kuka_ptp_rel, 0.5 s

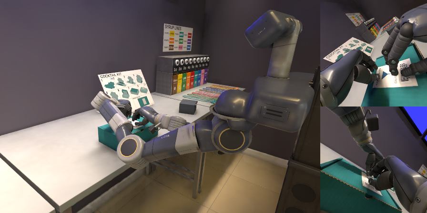R joints -26 39 -37 85 -52 -70 62, 573 123 990, 77 2 -64, 64 1 77, 6, tips 15 37 124, 21 57 125, 4 58 125, -12 59 121, -28 60 109. L joints 28 71 -50 51 -77 70 120, 659 102 985, 17 -43 -89, -33 83 -46, 12, tips 15 -30 126, 21 -57 125, 4 -57 126, -12 -57 121, -27 -59 109. Torso joints 512. Base. Camera -102 743 1368, 61 -73 -31, -75 -66 4

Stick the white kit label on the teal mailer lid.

R: PTP_REL {A1 -1.38, A2 2.61, A3 2.15, A4 -2.64, A5 5.25, A6 -1.51, A7 -2.29}
R: GRIP(6.3)
R: SET_thumb({thumb_x 0.0, thumb_y -1.7, thumb_z 0.1})
R: SET_index({index_x -0.5, index_y 0.9, index_z 0.3})
R: SET_middle({middle_x -0.1, middle_y -1.1, middle_z 0.5})
L: PTP_REL {A1 -0.88, A2 -0.16, A3 0.04, A4 -2.18, A5 0.28, A6 -0.21, A7 -1.85}
L: GRIP(6.7)
L: SET_thumb({thumb_x -0.4, thumb_y -5.3, thumb_z -1.3})
